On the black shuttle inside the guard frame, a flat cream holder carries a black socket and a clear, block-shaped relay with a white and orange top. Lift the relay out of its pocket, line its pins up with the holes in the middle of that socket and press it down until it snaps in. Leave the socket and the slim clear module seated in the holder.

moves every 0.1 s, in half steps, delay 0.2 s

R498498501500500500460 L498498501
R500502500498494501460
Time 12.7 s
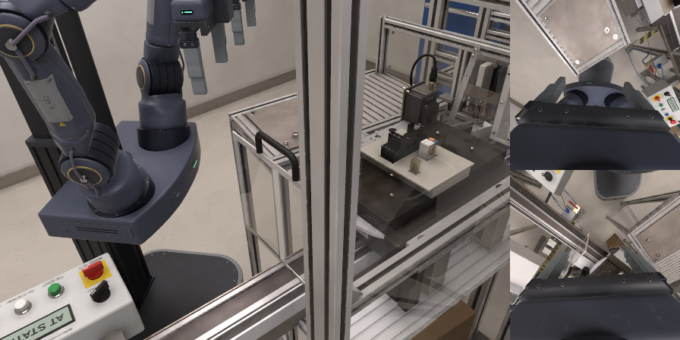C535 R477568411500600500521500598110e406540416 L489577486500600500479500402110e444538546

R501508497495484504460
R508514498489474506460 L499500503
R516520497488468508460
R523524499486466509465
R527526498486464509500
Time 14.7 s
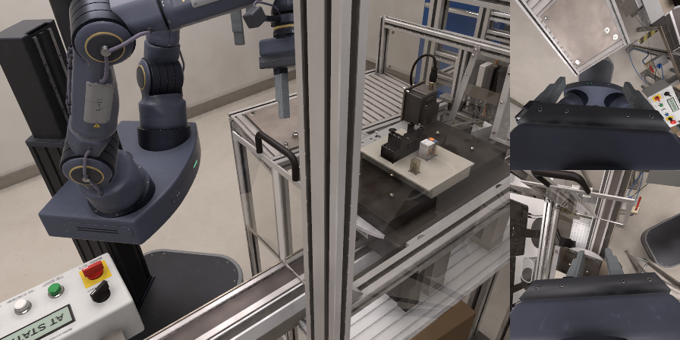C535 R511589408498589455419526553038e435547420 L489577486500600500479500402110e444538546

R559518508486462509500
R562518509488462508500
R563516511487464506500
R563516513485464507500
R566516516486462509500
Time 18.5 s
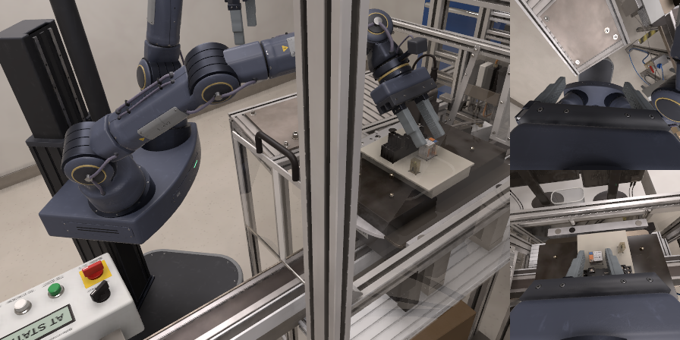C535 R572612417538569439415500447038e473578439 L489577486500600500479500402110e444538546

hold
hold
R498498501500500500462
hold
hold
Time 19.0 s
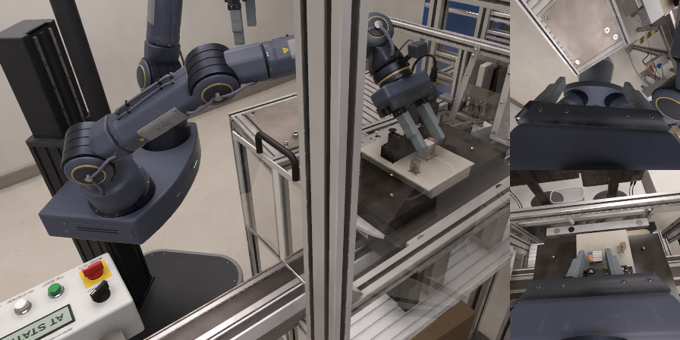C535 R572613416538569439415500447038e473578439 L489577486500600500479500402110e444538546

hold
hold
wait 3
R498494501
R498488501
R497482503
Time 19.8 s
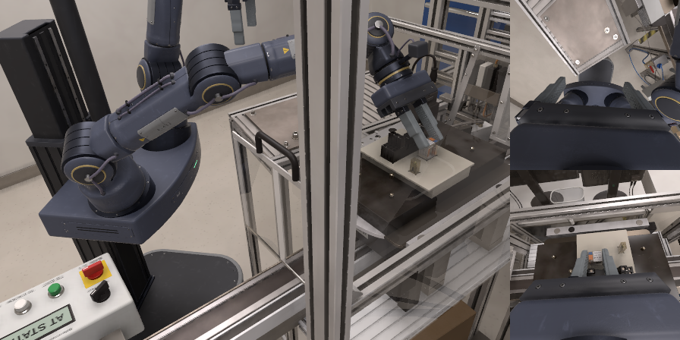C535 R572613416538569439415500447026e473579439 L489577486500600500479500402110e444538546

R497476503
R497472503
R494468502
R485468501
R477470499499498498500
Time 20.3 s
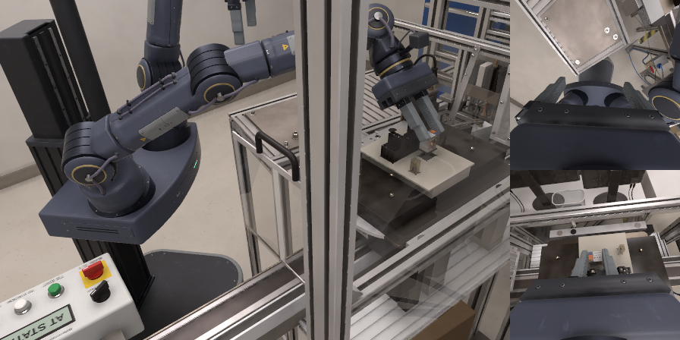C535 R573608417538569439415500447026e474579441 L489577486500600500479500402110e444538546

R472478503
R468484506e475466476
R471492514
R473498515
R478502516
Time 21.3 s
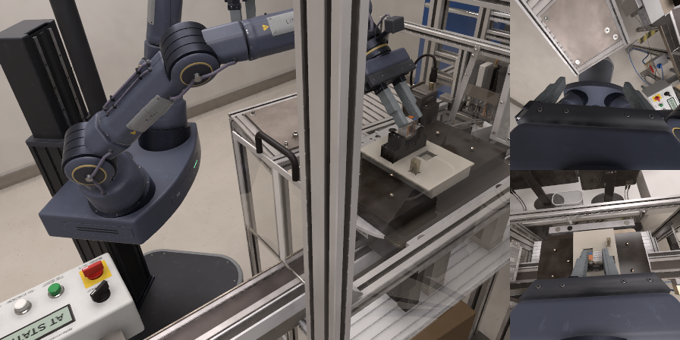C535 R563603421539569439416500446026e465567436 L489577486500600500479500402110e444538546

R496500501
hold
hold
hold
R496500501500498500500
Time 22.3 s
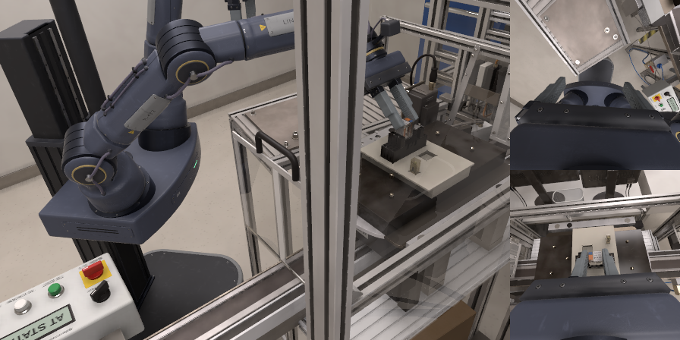C535 R562604422540569440417500445026e464565435 L489577486500600500479500402110e444538546

R502502493
R502502493
R499502496
R494502502
R490502503
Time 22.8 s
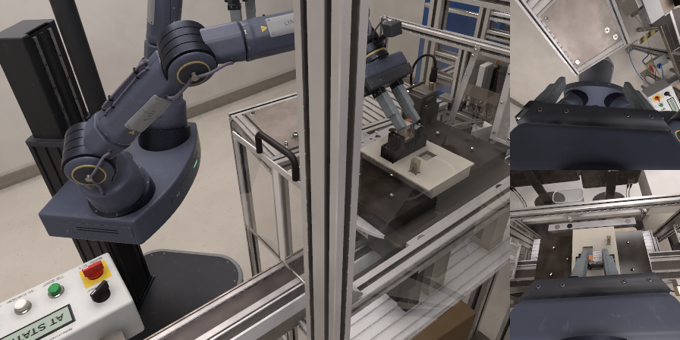C535 R563604421540569440417500445026e464566435 L489577486500600500479500402110e444538546

R491502505
R497500499
R501502496
R501504497
R500506500
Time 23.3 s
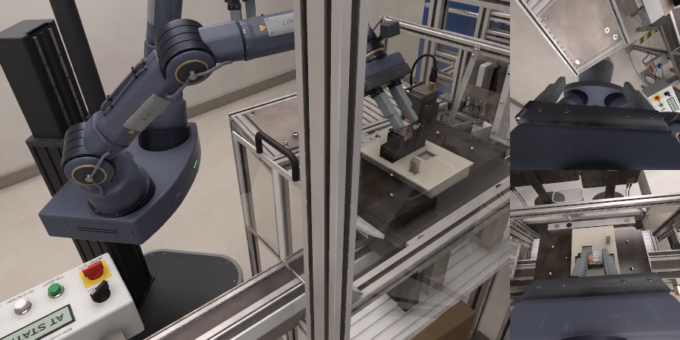C535 R562605421540569440417500445026e463565435 L489577486500600500479500402110e444538546

R498510501
R498512501
hold
hold
hold
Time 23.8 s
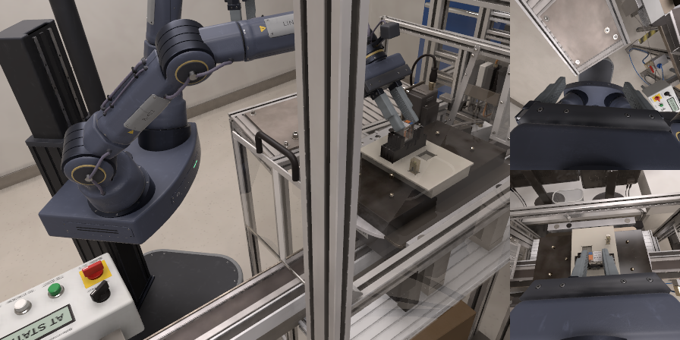C535 R562605421540568439417500445026e464565435 L489577486500600500479500402110e444538546

R498514501
R500518500
R500522500
R500526500
R500528500
R500530500
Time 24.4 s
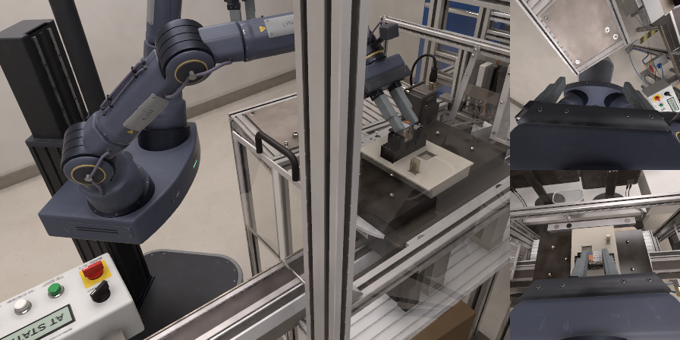C535 R562606421541568439417500445026e464565435 L489577486500600500479500402110e444538546

hold
hold
R500524500
R500518500
R498512501
R498506501
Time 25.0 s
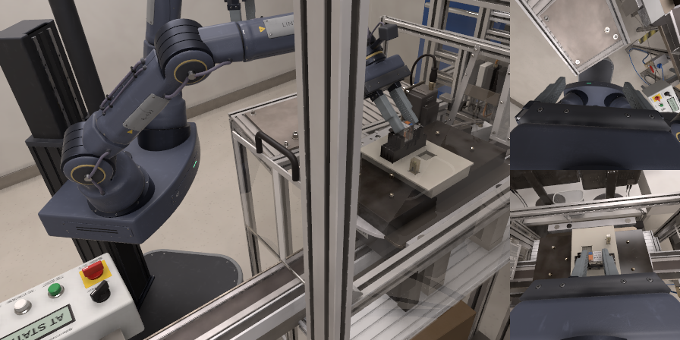C535 R562606421541568439417501445026e464565434 L489577486500600500479500402110e444538546

R498502501
R498500501
hold
hold
R498500501501500502515
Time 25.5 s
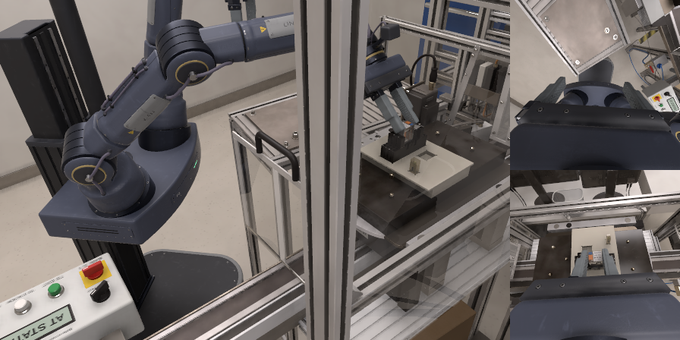C535 R562606421540569440417500445026e464566435 L489577486500600500479500402110e444539546

R498500501501498502514
hold
hold
hold
hold
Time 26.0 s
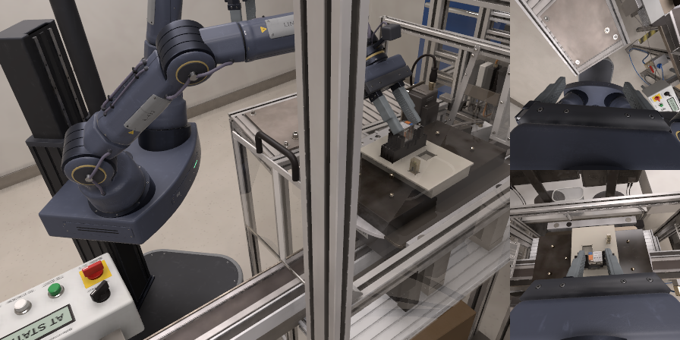C535 R562606421540569440417500444040e464566434 L489577486500600500479500402110e444538546

hold
Re506508487
Re509514482
hold
R498492501e504508494
R495482504e504504499
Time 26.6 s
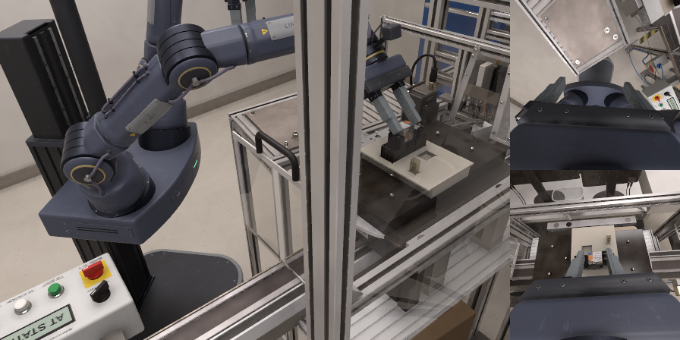C535 R562606421540569440417500444040e464567432 L489577486500600500479500402110e444538546

R492474509e499498504
R489464516
R480454530
R469448542
R460448557
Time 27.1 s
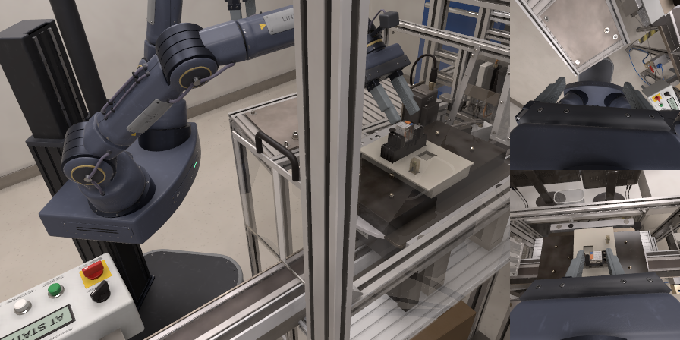C535 R561600423540569440417500444040e464566432 L489577486500600500479500402110e444538546

R454454565
R457462562
R464474550
R473484534e494494508
R480490523e501500502
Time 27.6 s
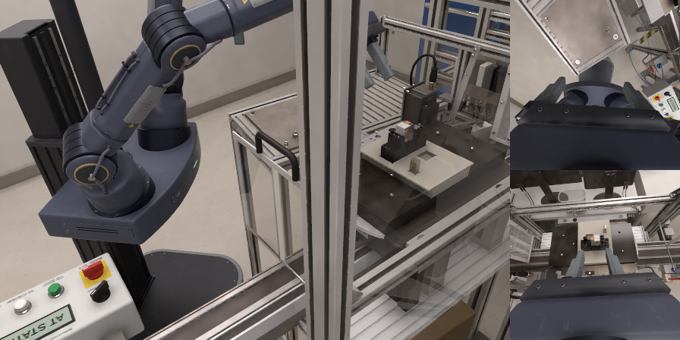C535 R551589438540569440417500444040e459560438 L489577486500600500479500402110e444538546

R491496511
hold
hold
hold
hold
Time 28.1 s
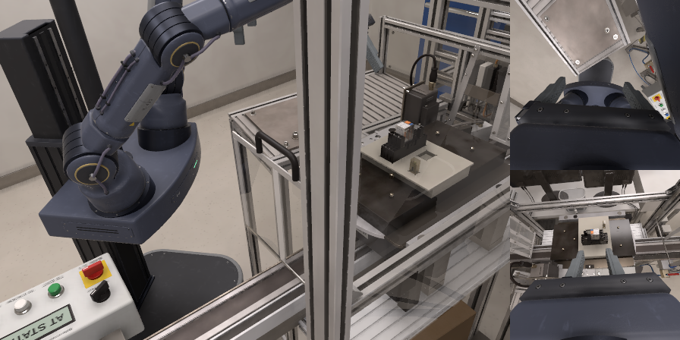C535 R548587442540569440417500444040e458559439 L489577486500600500479500402110e444538546

hold
hold
hold
hold
hold
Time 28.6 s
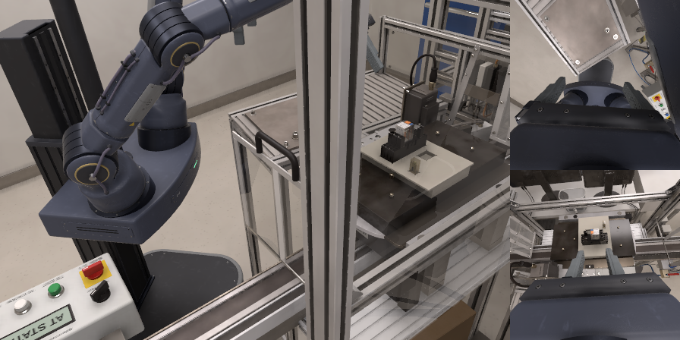C535 R548587442540569440417500444040e458559439 L489577486500600500479500402110e444538546

hold
hold
hold
hold
hold
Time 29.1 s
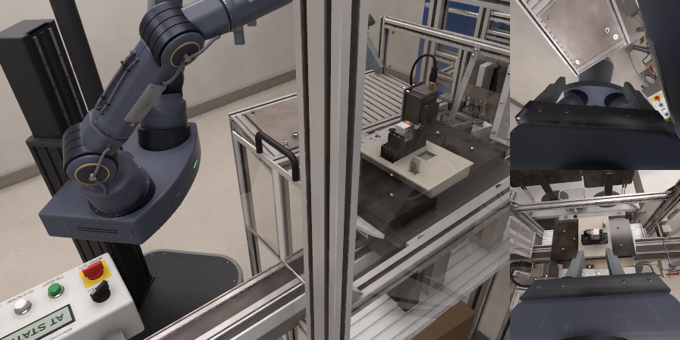C535 R548587442540569440417500444040e458559439 L489577486500600500479500402110e444538546

done
